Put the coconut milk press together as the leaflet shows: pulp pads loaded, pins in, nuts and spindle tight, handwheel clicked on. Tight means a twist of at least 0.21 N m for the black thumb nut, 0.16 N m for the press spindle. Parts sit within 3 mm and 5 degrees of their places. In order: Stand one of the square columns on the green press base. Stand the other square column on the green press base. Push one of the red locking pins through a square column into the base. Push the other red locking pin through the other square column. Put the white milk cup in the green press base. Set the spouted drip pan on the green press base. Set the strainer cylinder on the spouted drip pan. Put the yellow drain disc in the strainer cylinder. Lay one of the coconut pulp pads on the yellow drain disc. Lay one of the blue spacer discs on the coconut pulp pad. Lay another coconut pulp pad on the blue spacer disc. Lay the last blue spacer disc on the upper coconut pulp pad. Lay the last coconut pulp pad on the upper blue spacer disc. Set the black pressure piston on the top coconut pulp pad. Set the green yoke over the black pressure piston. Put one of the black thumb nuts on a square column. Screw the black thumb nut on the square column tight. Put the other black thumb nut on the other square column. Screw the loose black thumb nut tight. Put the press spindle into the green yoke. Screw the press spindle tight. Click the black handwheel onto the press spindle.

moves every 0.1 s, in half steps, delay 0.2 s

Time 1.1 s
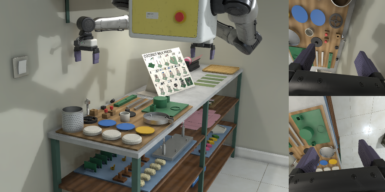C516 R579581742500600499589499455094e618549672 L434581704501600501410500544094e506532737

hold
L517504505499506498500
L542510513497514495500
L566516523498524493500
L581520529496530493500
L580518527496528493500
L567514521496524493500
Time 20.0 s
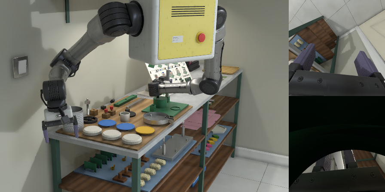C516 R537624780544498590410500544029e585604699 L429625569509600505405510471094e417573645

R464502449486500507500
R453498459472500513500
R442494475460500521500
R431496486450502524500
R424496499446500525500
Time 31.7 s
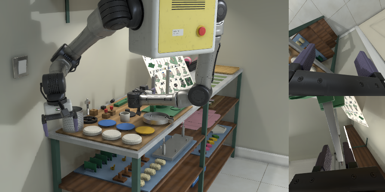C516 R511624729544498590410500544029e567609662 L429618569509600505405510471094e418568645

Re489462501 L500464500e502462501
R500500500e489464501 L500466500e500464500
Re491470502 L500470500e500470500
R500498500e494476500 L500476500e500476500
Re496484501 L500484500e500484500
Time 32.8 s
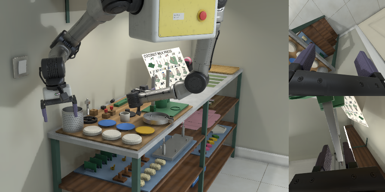C516 R511624729544498590410500544029e563594663 L429605569509600505405510471094e418554645

R509500506 B499502503
R514500510500502500500 B498504506
R520500511500504500500 B497506509
R527500515500506500500 B496507512
R534500521500506500500 B495508515
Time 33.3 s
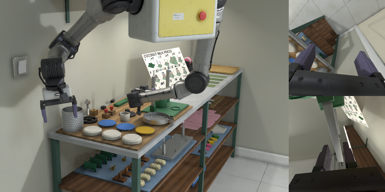C516 R511624729544498590410500544029e563595663 L429605566509600505405510470094e418554644

R538500522500506500500 B494510517
R543500526500508500500 B494512518
R547500527500508500500 B494513520
R548498529500508500500 B493513521
R552500530500510500500 B493513522
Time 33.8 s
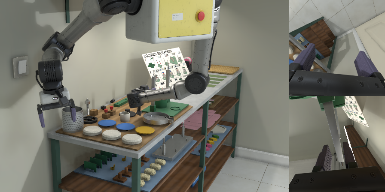C516 R511624729544498590410500544029e563595662 L429605555508600505407510464094e413554632

R554500530500510500500 B494514522
R552498532500508500500 B494514522
R551500528500508500500 B494514522
R554502524500508500500 B495514521
R545500526500508500500 B495513519
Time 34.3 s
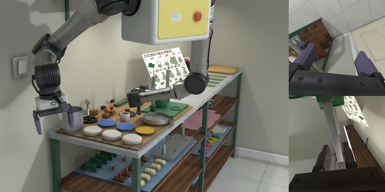C516 R511624729544498590410500544029e562594661 L431605539508600506410510456094e408554615

R541498525500508500500 B496511517
R540500521500506500500 B497510516
R532500519500504500500 B497509514
R526500513500504500500 B498507511
R518500509500504500500 B499505507
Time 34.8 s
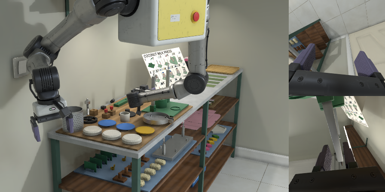C516 R511624729544498590410500544029e561594660 L432605527507600507414510450094e405554600

R510498509 B499503504
R505500503
hold
hold
R500498500
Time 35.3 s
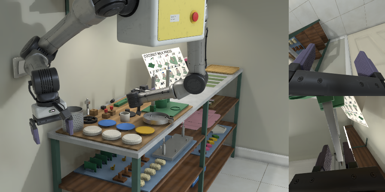C516 R511624729544498590410500544029e561593660 L433605523507600507415510449094e403554595

hold
hold
hold
R475494500494494500500
R447490499487486503500
R422494498483480504500
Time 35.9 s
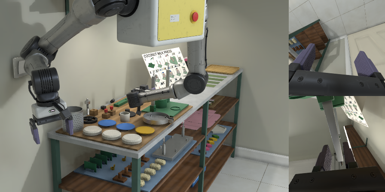C516 R511624729544498590410500544029e561593660 L432605523507600507415510449094e403554595

R410500497478476505500
R406508496476474504500
R404514496478474505500
R406520494478474505500
R408526495478474505500
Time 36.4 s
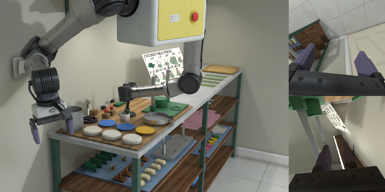C516 R490623728526516595403503526029e553594660 L432605523507600507415510449094e403554595

R412534496478474505500
R417538495478474505500
R431536495483478504500
R450532495487482503500
R476518498
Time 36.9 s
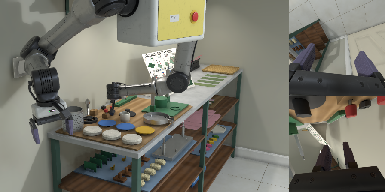C516 R466631727502536593400502501029e541593663 L432605523507600507415510449094e403554595

R494506498
hold
hold
R500516500
R500532500499498502500
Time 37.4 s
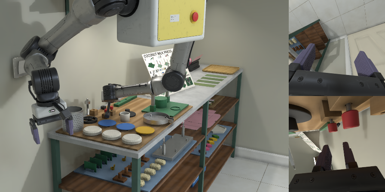C516 R459635726494541591400500493029e537592664 L432605523507600507415510449094e403554595

R499534498
R501532498
R501526498
R500518500
R500510500
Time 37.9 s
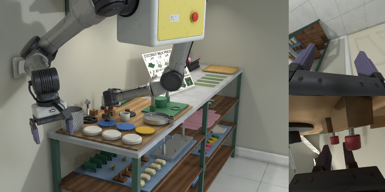C516 R459642726493541591400500492029e534592664 L432605523507600507415510449094e403554595

hold
hold
R500500500498500499480
hold
hold
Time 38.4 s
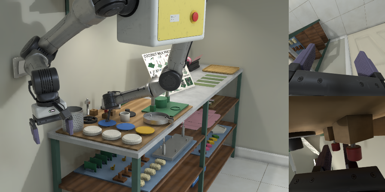C516 R459645726493541591400500492029e533591664 L432605523507600507415510449094e403554595

hold
hold
hold
R500496500
R500480500
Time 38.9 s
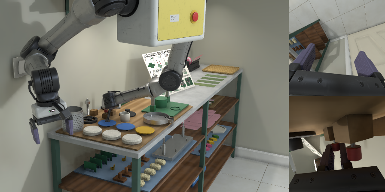C516 R459645726493542591400500492016e533591664 L432605523507600507415510449094e403554595

R500462500
R499456502
R499460502
R500476500
hold
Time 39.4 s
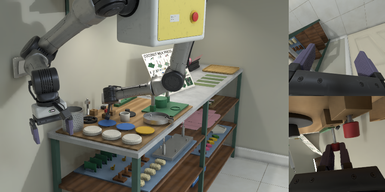C516 R459637726493542591400500492016e536592664 L432605523507600507415510449094e403554595

hold
hold
R524492486
R553484472
R585484468
R602484473501502502500
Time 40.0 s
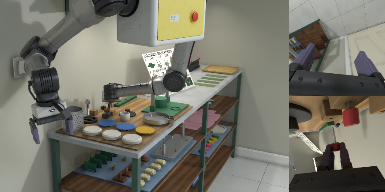C516 R461634725493542591400499492016e540593663 L432605523507600507415510449094e403554595

R609486485497506512500
R607490495490508524500
R596494504482512539500
R590498511475518547500
R587500514473522549500
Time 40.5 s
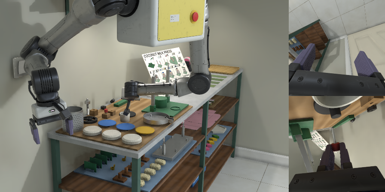C516 R487630719492545589401490496016e568592657 L432605523507600507415510449094e403554595

R586502518473522549500
R585504522472524546500
R585504524470526546500
R582506527470528544500
R581510531469528541500
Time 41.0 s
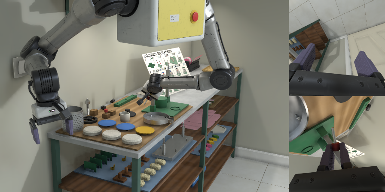C516 R512630724484561578417449523016e591585654 L433605523507600507415510449094e403554595

R579512537467530539500
R578512543467532539500
R573514546466532537500
R570516549464534534500
R565520554463536532500
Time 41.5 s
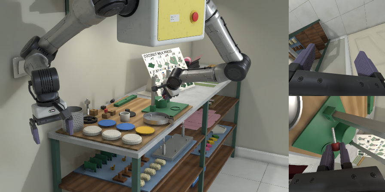C516 R535633734477574563454435560016e607575657 L432605523507600507415510449094e403554595

R557524558463536532500
R550528562463536530500e501474566
R543530567462538525500e486482569
R528536569461540523500e465496572
R516540572459540522500e443512568
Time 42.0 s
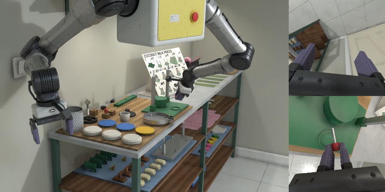C516 R553639749470585544498453588016e612566672 L433605523507599507415510449094e403554595

R501540568462538519500
R489536559465534514500
R485530542475526510500
R489518526484518506500
R497510510491508502500
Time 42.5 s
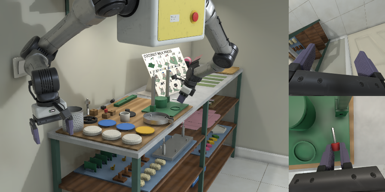C516 R556650768465591524538490592016e596569690 L432605523507600507415510449094e403554595

R499504502
R500502500500500500500
R500500500
hold
R493498504500502500500
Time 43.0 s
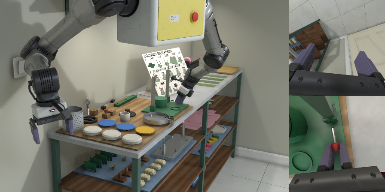C516 R555653771464591520545499589016e589570694 L432605523507600507415510449094e403554595

R486498507
R482498508
R486498507
R493500504
hold
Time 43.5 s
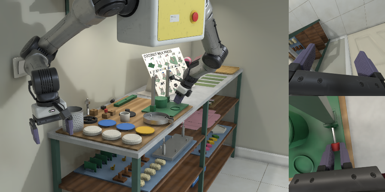C516 R552652772464591520546499589016e587571695 L432605523507600507415510449094e403554595

R498500501
hold
hold
R493500504
R483498508
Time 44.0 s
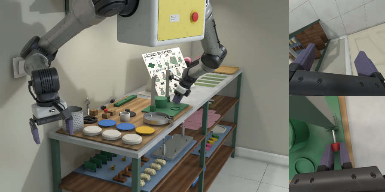C516 R551652773464591520546499589016e586571696 L432605523507600507415510449094e403554595

R479498509
R479500509
R481500510
R481500510
hold
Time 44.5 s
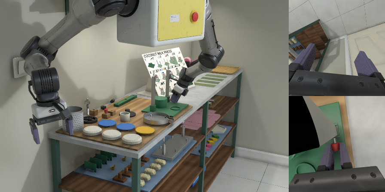C516 R547652775464591520546499589016e583571698 L432605523507600507415510449094e403554595

hold
hold
R496500501500500500515
R496500501500500500511
hold
hold
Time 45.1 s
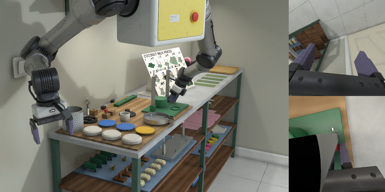C516 R545652776464591520546499589016e580571699 L433605523507600507415510449094e403554595

hold
R496500499
R502496499
R516476494
R526458486498504501500
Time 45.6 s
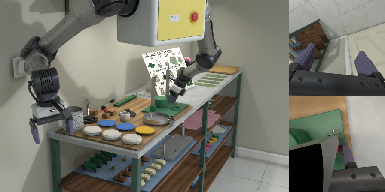C516 R544652776464591520546499589027e580571699 L432605523507600507415510449094e403554595

R538460466492514508500
R541468445485526517500
R537474419478538523500
R527476404471546525500
R502476397468546527500
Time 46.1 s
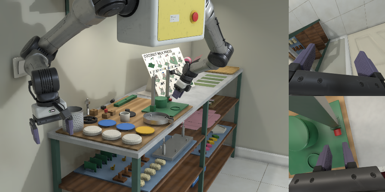C516 R552644769461590519555507583027e596568692 L432605523507600507415510449094e403554595

R479476397466546526500
R455480404464546526500
R438484412462546525500
R424486418462544525500
R418486427461542523500
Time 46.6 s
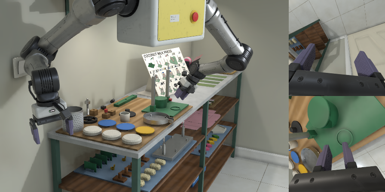C516 R550637742447584513578543546027e610568670 L433605523507600507415510449094e403554595

R411488436459540522500
R405490443457540522500
R402492448455540521500
R400494454455538521500
R397494459453536521500
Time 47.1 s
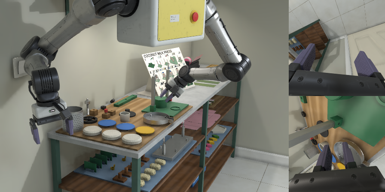C516 R527633722434574507574567492027e603578656 L432605523507600507415510449094e403554595

R396496463452534519500
R394498469452532519500
R393498472450532518500
R392500478450532518500
R390502484448530516500
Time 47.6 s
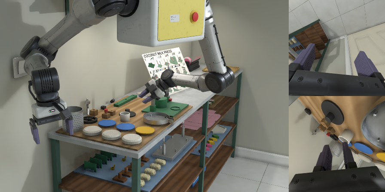C516 R498632711422562501549563440027e583589647 L432605523507600507415510449094e403554595

R391504490447528515500
R394504502447526515500
R404508512449522514500
R414512519454520511500
R437512521465514507500
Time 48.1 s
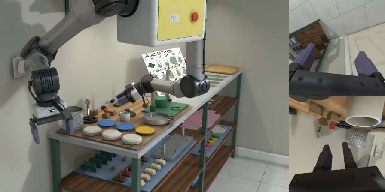C516 R468632708413548496519528406027e555595646 L432605523507600507415510449094e403554595

R461508517478510505500
R485504511489504501500
hold
hold
hold
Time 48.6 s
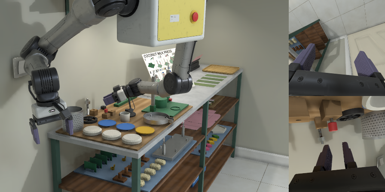C516 R452635713409541494507500400027e540594652 L432605523507600507415510449094e403554595

hold
R500518500
R499534498
R499538498500502500500
R498534499
R499526502
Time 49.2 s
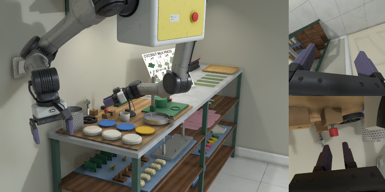C516 R452638712409541493507500400027e539594653 L432605523507600507415510449094e403554595

R499518502
R500512500
R500504500
hold
R500500500500500500482
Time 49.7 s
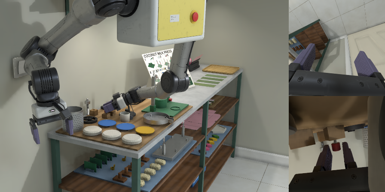C516 R452645713409541494506500400027e537594655 L432605523507600507415510449094e403554595

hold
hold
hold
hold
hold
R500496500
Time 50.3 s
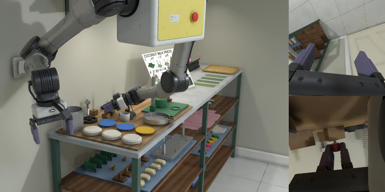C516 R452645713409541494506500400017e537594655 L432605523507600507415510449094e403554595

R502478501
R502462501
R500456500
R498458499
R500474500
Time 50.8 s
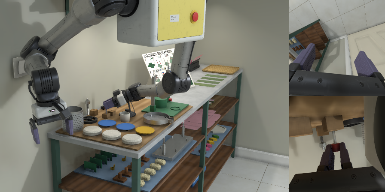C516 R452639713409541494506500400016e538594653 L432605523507600507415510449094e403554595

hold
R500500500
hold
R500498500502498501500
R506490502511496499500
R516478502522492495500
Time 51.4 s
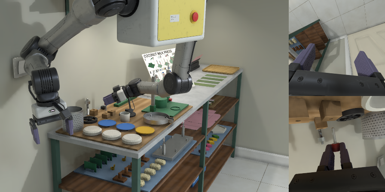C516 R452635713409541494506500400016e540594652 L432605523507600507415510449094e403554595

R534468503535486491500
R551464503547480487500
R564468500553476487500
R573478498553472487500
R577488497553470485500
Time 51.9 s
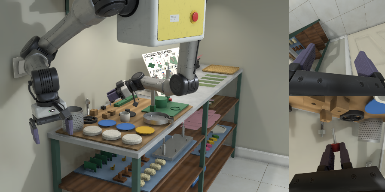C516 R459628713413548496518525405016e549595651 L432605523507600507415510449094e403554595

R579496500553470485500
R577504497552468484500
R577508497550466482500
R579512498550464482500
R579514498548464481500
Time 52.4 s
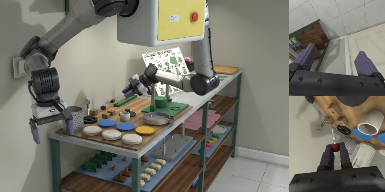C516 R481626712421561501548562438016e572592652 L432605523507600507415510449094e403554595

R577518499547464479500
R574522501547462479500
R576524503545458479500e565462519
R576526503543458478500e561460520
R573528504541458478500
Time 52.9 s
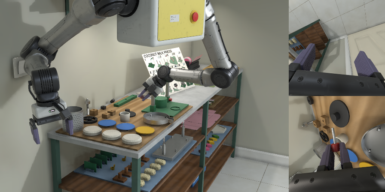C516 R502631711433574507573568492016e594583657 L432605523507600507415510449094e403554595

R575532507539456477500
R573534513537456477500
R568536518535454476500
R562542524536454474500
R554546532534454474500
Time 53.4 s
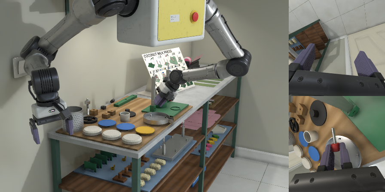C516 R523639713446583512577543547016e609571664 L433605523507600507415510449094e403554595

R531544541529454475500
R508536548524458477500
R494524540519468482500
R489514526511480488500
R493506513506490493500
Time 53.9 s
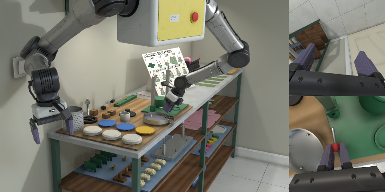C516 R534650724460590518553507584016e609565679 L432605523507600507415510449094e403554595

hold
hold
hold
R493500504
R486502507
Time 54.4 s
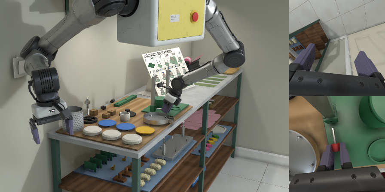C516 R533652727464591519545499589016e606566682 L432605523507600507415510449094e403554595

R483502508
R486500507
R493500504
R498500501500498500500
hold
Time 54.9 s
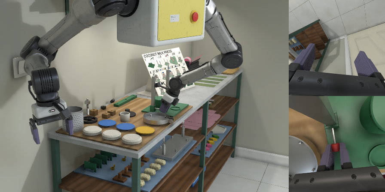C516 R530652729464591519545499589016e604568683 L432605523507600507415510449094e403554595

R500500500
hold
R493500504
R483500508
R479500509
R479500509
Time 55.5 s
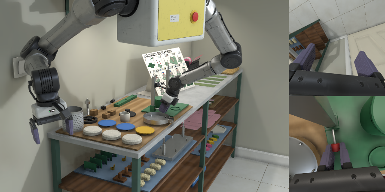C516 R529653729463591519544499590016e603568684 L433605523507600507415510449094e403554595

R481500510
R482500508
R489500503
hold
R500500500
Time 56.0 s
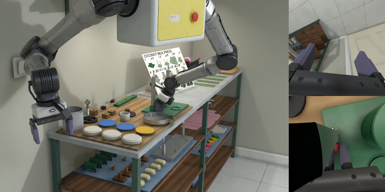C516 R524653732463591519544499590016e599570685 L432605523507600507415510449094e403554595

hold
hold
R500500500500500500515
R500500500500500500511
hold
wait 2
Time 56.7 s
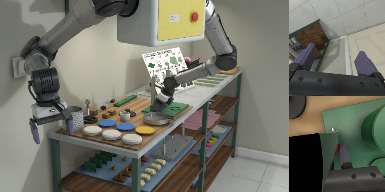C516 R523653732463591519544499590016e598570685 L432605523507600507415510449094e403554595

hold
R505490497
R517470492
R516456477500500500540
R499452456
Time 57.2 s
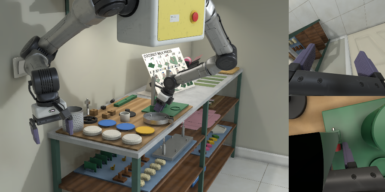C516 R523652732463591519544499590027e599570685 L432605523507600507415510449094e403554595

R472460439499502498500
R449468433494506492500
R431474439487510486500
R418480450484514481500
R409486460485516480500
